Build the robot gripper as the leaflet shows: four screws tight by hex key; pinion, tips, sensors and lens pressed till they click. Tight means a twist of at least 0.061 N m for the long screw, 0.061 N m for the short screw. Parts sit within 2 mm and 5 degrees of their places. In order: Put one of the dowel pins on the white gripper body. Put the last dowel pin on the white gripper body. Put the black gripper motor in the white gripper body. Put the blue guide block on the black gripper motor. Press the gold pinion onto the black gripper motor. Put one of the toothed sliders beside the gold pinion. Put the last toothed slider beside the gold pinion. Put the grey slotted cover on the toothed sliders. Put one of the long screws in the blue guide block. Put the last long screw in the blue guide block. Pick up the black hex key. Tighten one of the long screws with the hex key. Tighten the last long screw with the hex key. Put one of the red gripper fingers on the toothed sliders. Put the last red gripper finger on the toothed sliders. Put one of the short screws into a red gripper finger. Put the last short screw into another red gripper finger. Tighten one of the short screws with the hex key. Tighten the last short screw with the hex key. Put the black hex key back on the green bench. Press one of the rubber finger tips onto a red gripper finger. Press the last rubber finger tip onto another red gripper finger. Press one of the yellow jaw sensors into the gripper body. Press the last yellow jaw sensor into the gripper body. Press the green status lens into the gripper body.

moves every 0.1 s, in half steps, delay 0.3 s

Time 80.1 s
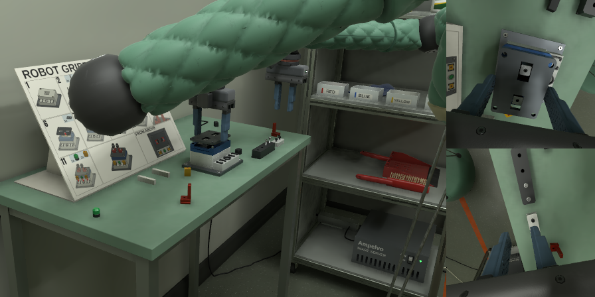C520 R546582570500600500413500550029e666525612 L494593532500600500587500450069e460540411

L503500500
L503504500
L503506500
L503506500
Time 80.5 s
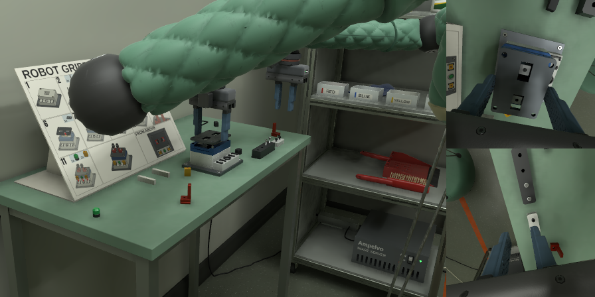C520 R546582570500600500413500550029e665525612 L494593532500600500587500450069e460540411

L503506500
hold
hold
hold
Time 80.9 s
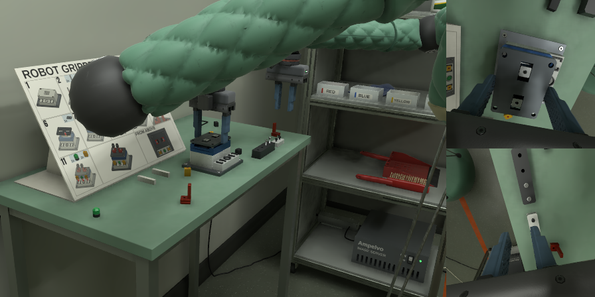C520 R546582570500600500413500550029e665525612 L494595532500600500587500450069e461541410

L501498498499500502511
hold
hold
hold
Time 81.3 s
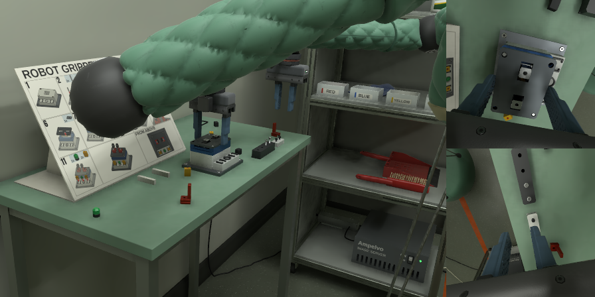C520 R546582570500600500413500550029e666525612 L494596532500600500587500450069e461541411

L503490500
L503476500
R500494497 L504460498502498501500
R493484492 L502444497502492501500
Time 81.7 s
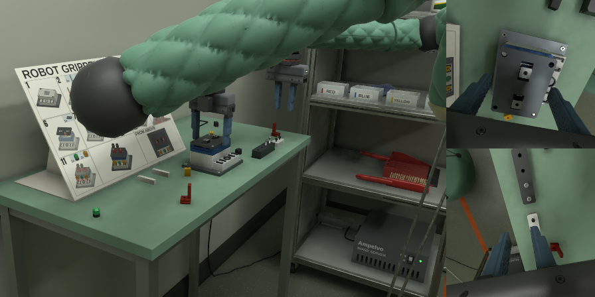C520 R546582570500600500413500550029e665525612 L494595532499600499587500450080e461541411

R480480483 L498430489500486500500
R463488470 L493416472500476500500
R453508463 L485414454500470500500
R459540467 L477422433500464500500
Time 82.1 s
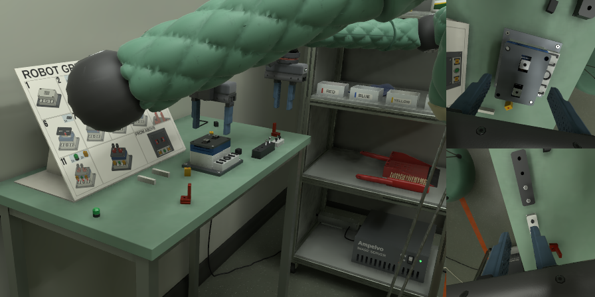C520 R542579568500600500413500550029e662525611 L494582530499600500590501457080e459537410

R472562477 L471436416498460499500
R488564486 L468454406498456499500
R498548496 L466472402500456500500
R503536500 L465484399500456500500e502442390
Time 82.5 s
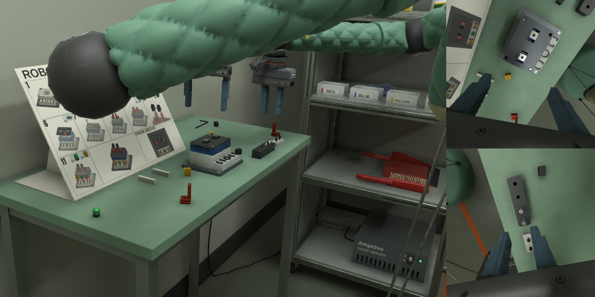C520 R534589561500600500413500550029e652530608 L488567515499600500599501484080e456529396

R503524500 L463492395500456500500e509436387
L463494395500456500500
L464498398498460499500
R502498501 L465498407500466500500
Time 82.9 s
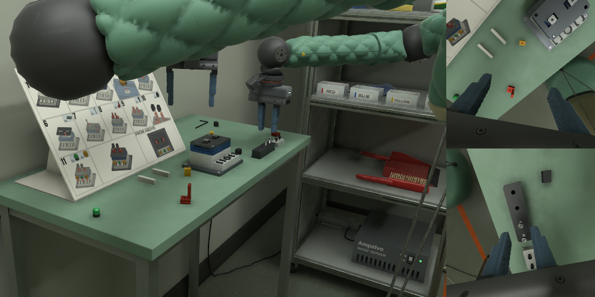C520 R534597561500600500413500550029e652534606 L479564492499600500598501518080e457516371

L469498417500474500500
L479498432500482500500
L482500447500486500500
L489506464500490500500
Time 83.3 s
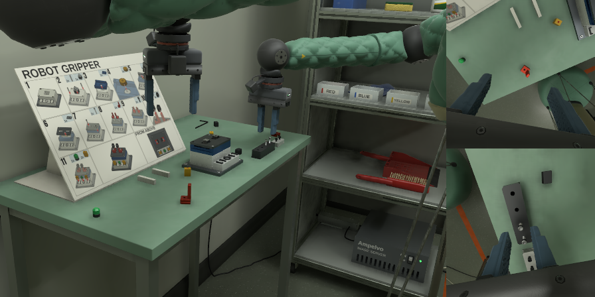C520 R534597561500600500413500550029e652534606 L472565473499600500591500541080e463499349

L493508480
L499504492
hold
hold
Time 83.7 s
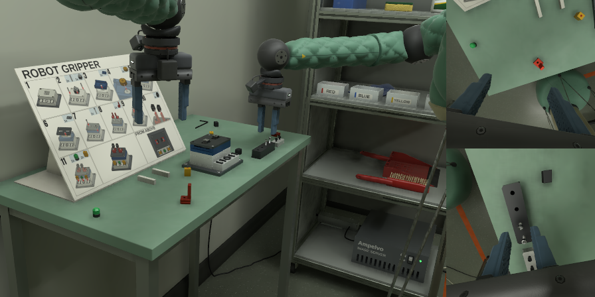C520 R534597561500600500413500550029e652534606 L469566466499600500589500546080e466490342

L504496498
hold
L504498498500498500500
R504496501 L504498501
hold
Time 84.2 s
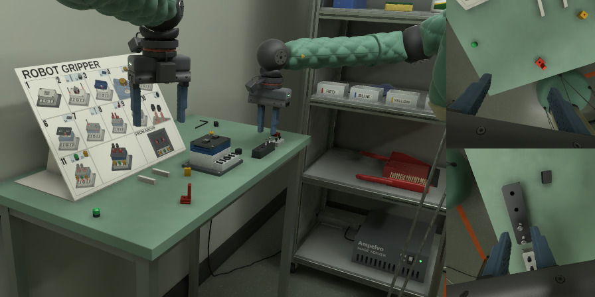C520 R534597561500600500413500550029e652534606 L469566466499600500589500546080e466490341

R503498500
hold
hold
R501512498 L504496498500500500460
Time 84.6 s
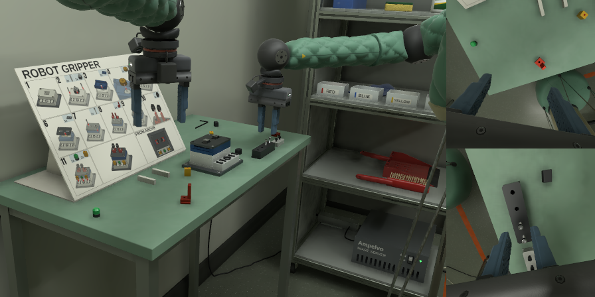C520 R534597561500600500413500550029e653534606 L470567466500600500588500547080e466490341

R501526498 L503496500500500500460
R504528498 L503496500500500500460
R504522498 L503496500500500500471
R503514500
hold
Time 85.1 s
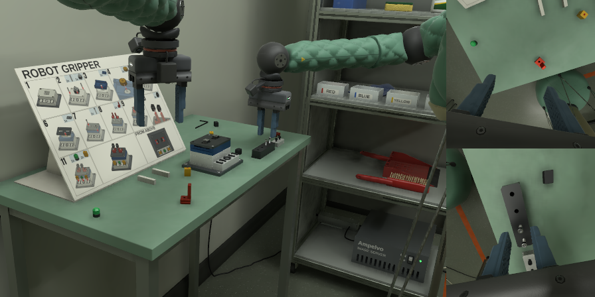C520 R534601561500600500413500550029e653536605 L470566466500600500588500547048e466490341

hold
hold
hold
hold
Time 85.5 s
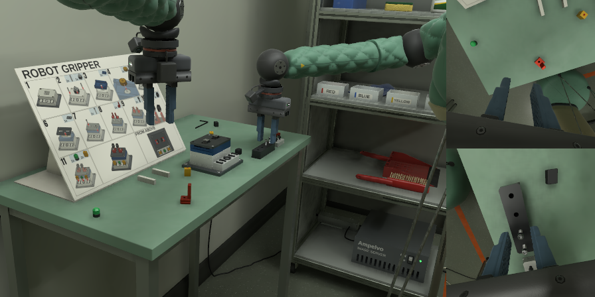C520 R534604561500600500413500550029e653537605 L470566466500600500588500547030e466490341

R501496498500500500471
hold
R503498500
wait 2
R503498500
hold
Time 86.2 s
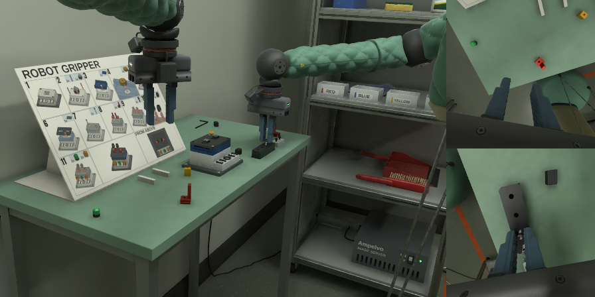C520 R534603561500600500413500550008e652537605 L470566466500600500588500547030e466490341

hold
R503478500
R503456500
R498428496
R490416490
R457422471
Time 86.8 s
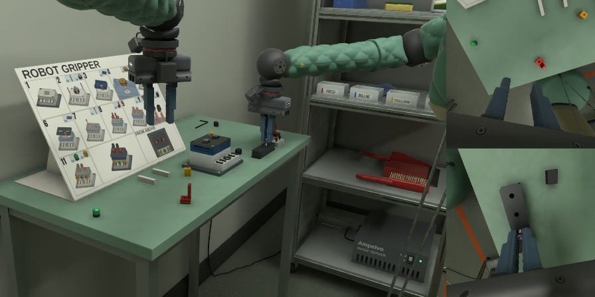C520 R534601561500600500413500550007e652535606 L470566466500600500588500547030e466490341

R425444447
R405466437
R402482434
R401492432
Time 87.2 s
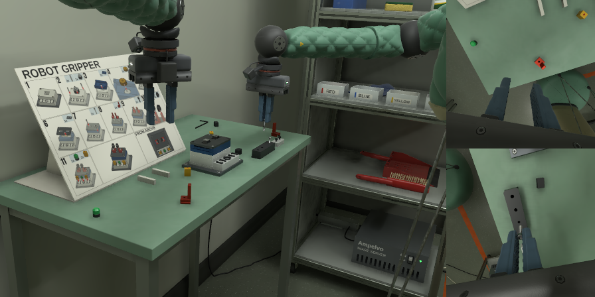C520 R525584555500600500413500550007e641529605 L470566466500600500588500547030e466490341

R403494433
R406496435500500500500
R411496439e399506435
R428500449
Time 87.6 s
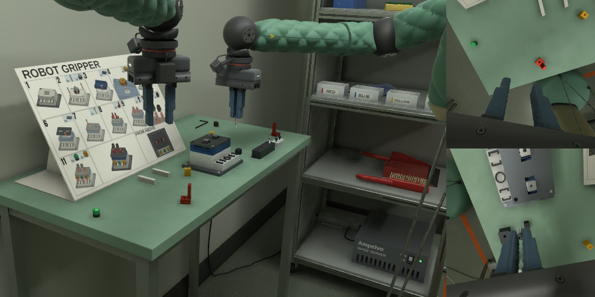C520 R503582541501600500413500550007e617529595 L469566466500600500588500547030e466490342

R444504461
R467510478
R487518488
R500512497
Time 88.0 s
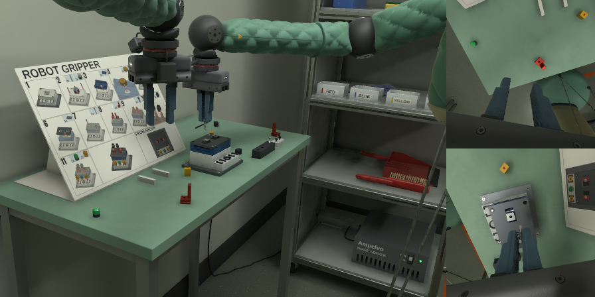C520 R487583530501600500413501550007e600529584 L469566466500600500588500547030e466490342

hold
hold
hold
hold
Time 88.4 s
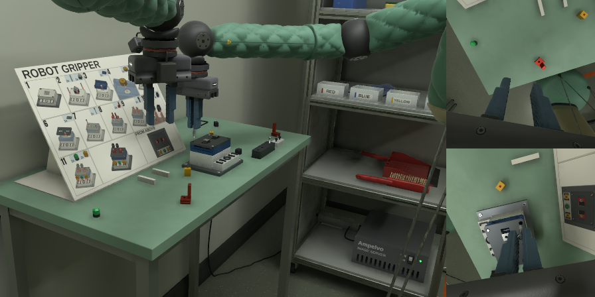C520 R483586528501600500413501550007e598530582 L470566466500600500588500547030e466490342

hold
hold
hold
R503498500
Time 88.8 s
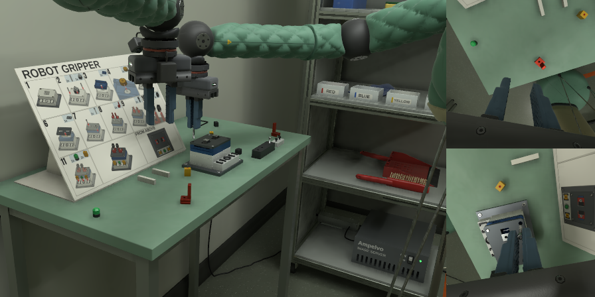C520 R483586528501600500413501550007e598530582 L470566466500600500588500547030e466490341

R502502497
R502504497
R503506500
R503508500499500502500
R503508500
R503508500
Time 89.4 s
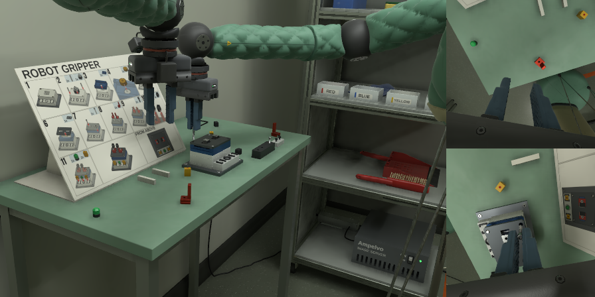C520 R483587527501600500413501550007e598531581 L470566466500600500588500547030e466490342

R503508500
R503508500
R503508500
R503508500
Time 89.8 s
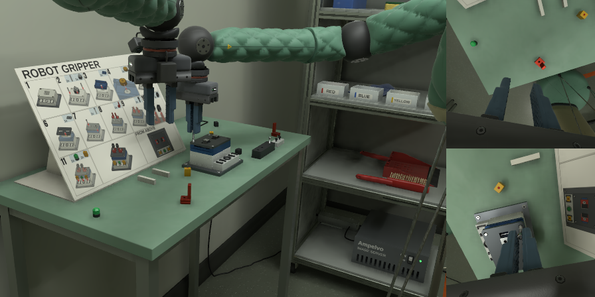C520 R483590527500600499413500550007e598532581 L470566466500600500588500547030e466490342

R503508500
R504508498
R504506498
R503506500
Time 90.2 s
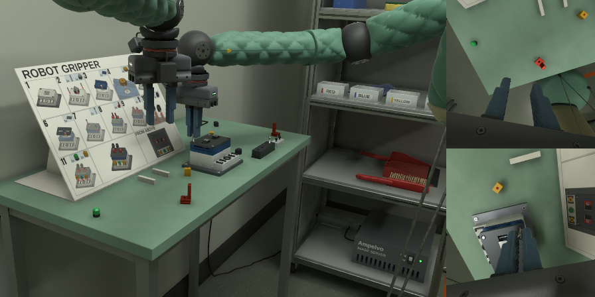C520 R483592528500600499413500550007e599533581 L470566466500600500588500547030e466490342

R503508500
hold
R503496500
hold
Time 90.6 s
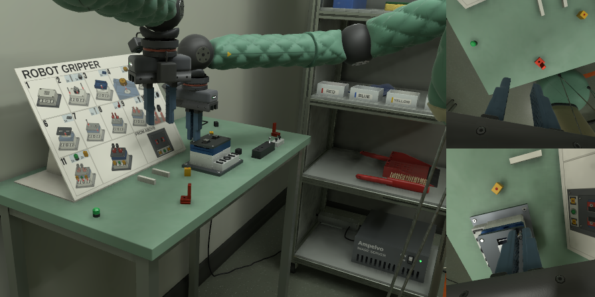C520 R483594527500600499413500550007e599534580 L470566466500600500588500547030e466490342

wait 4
R503496500500500500510
R503496500502500501509
hold
hold
hold
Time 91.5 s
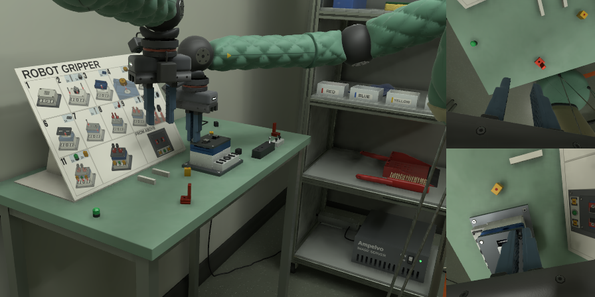C520 R483594527500600499413500550007e599534580 L470566466500600500588500547030e466490342

R503484500
R503468500
R503468500
hold
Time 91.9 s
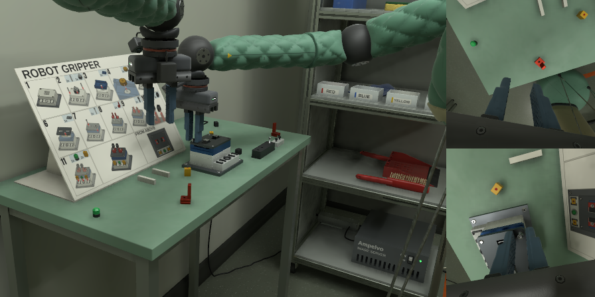C520 R483593527500600500413500550016e599533581 L470566466500600500588500547030e466490342

hold
hold
R512486507500500500512
R524476515
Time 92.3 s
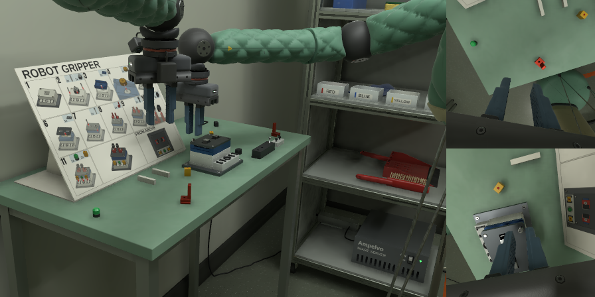C520 R483590527500600500413500550016e598532581 L470566466500600500588500547030e466490342

R544478531
R565484546
R583490559
R593496567
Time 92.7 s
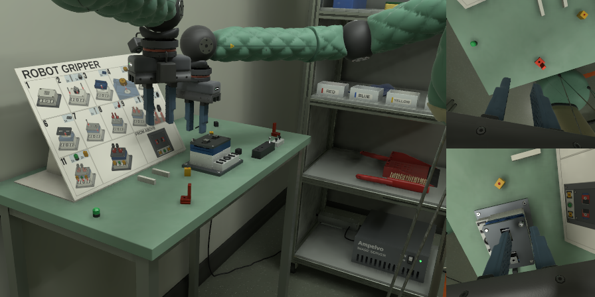C520 R487587530500600500413500550028e603530586 L470566466500600500588500547030e466490342

R599498568e590506547
R595498566e592506541
R595502566
R595504566
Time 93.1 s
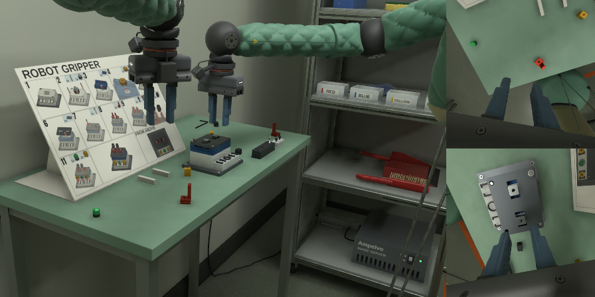C520 R507586545499600500413499550028e623530598 L470566466500600500588500547030e466490341

R589512561
R581520558
R564532545
R544536531
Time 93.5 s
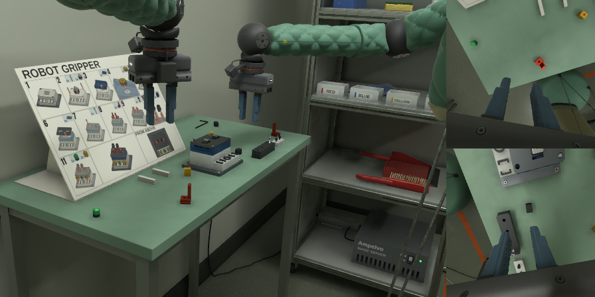C520 R525587558499600500413499550028e645529606 L470566466500600500588500547030e466490341

R524532515
R511524506
R504514501
R503504500
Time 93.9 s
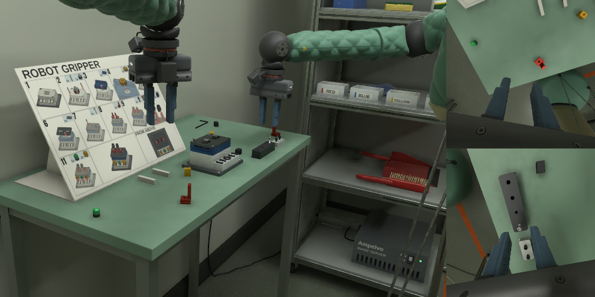C520 R537595567500600500413500550028e656531608 L470566466500600500588500547030e466490341

hold
hold
R503510500
R501524498
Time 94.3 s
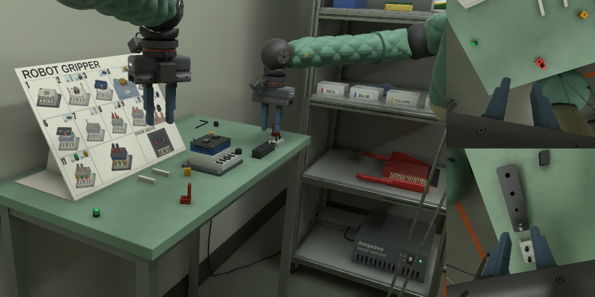C520 R537597567500600500413500550028e657532608 L470566466500600500588500547030e466490341

R501528498
R503522500
R504512498
hold
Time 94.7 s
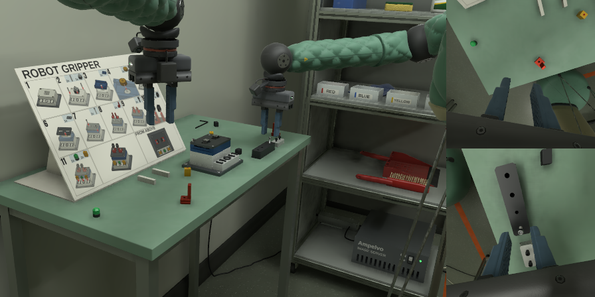C520 R537601567500600500413500550028e656534607 L470566466500600500588500547030e466490341

hold
hold
R503498500500500500472
hold
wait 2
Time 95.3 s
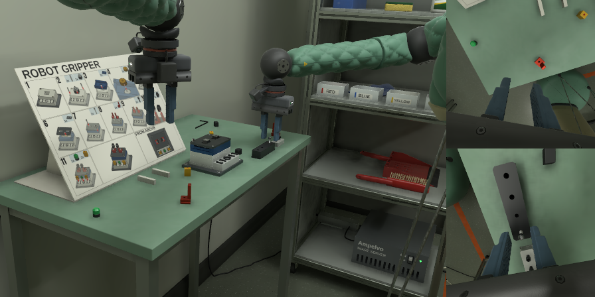C520 R537603567500600500413500550028e657534607 L470566466500600500588500547030e466490341

hold
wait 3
R502478501
R503456500
R501432498
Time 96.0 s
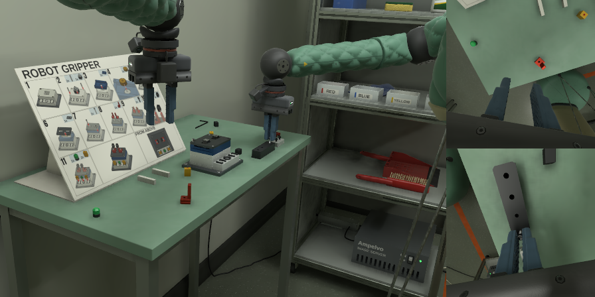C520 R537603567500600500413500550007e656534607 L470566466500600500588500547030e466490341

R495420494
R470422470
R443440443
R425464427
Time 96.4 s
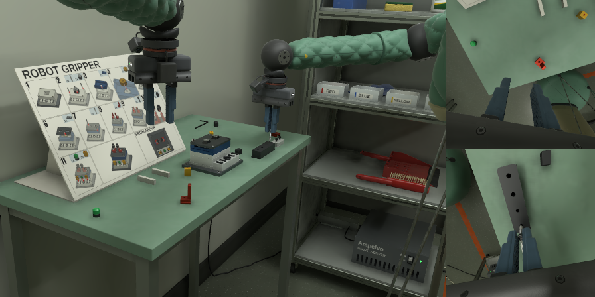C520 R537593567500600500413500550007e656529609 L470566466500600500588500547030e466490341

R419484425498500499500
R419494425
R427496431500500500500
R443498443
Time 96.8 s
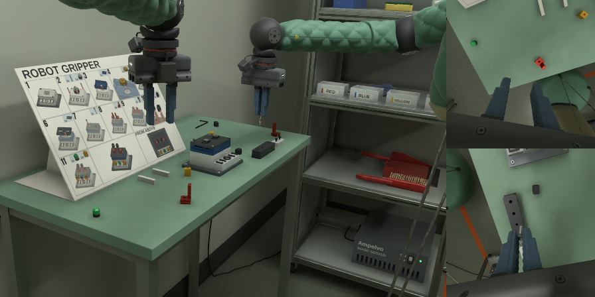C520 R521583552501600500413501550007e636528604 L469567466500600500588500547030e466490341

R455504454
R473512472
R491516488
R500510497
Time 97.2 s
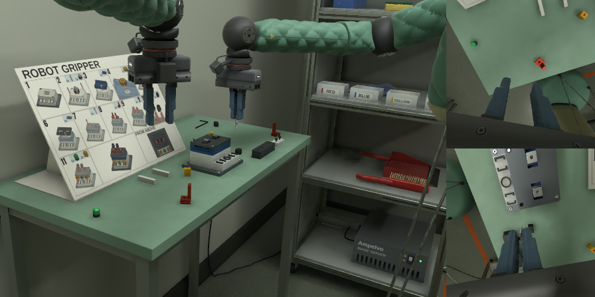C520 R508583540502600500413502550007e620529597 L470566466500600500588500547030e466490342

hold
hold
hold
hold
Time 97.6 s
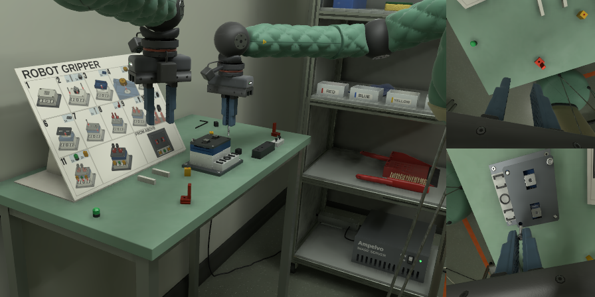C520 R506586538501600500413501550007e618530595 L470566466500600500588500547030e466490341

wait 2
R503498500
R504500498
R504502498
R504506498
R503508500
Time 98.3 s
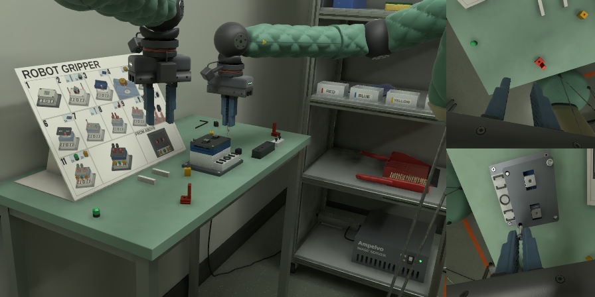C520 R506586538501600500413501550007e618530595 L470566466500600500588500547030e466490341

R503508500
R503508500
R503508500
R503508500
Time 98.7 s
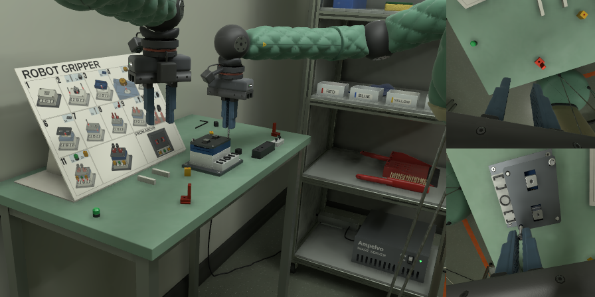C520 R506588537501600499413501550007e618531595 L470566466500600500588500547030e466490341

R503508500
R503508500
R503508500
R503508500e493514490
